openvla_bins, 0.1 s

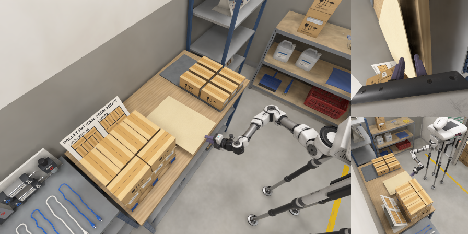R 213 145 1313, -70 -15 70, 40 73 56, 26. Base. Camera 2081, 0 -56 -83

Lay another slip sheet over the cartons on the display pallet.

128 129 130 128 128 128 60 128 128 128
